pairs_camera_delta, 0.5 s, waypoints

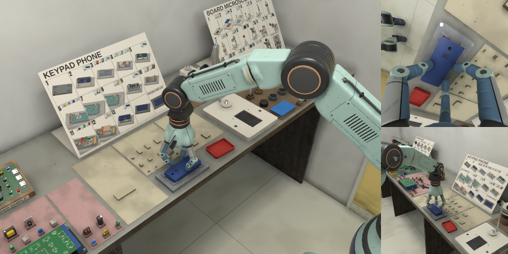R -31 104 1180, 0 78 63, -68 -46 57, 45, tips 0 -34 146, 23 17 145, -24 17 145. Camera 866, 0 -78 -63

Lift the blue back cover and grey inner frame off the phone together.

position x=+28 y=-7 z=+8 rotation rx=+0.0 ry=+22.7 rz=+18.3 grip=+30 thumb thumb_x=+0 thumb_y=-12 thumb_z=+1 index index_x=+16 index_y=+7 index_z=+1 middle middle_x=-16 middle_y=+5 middle_z=+2
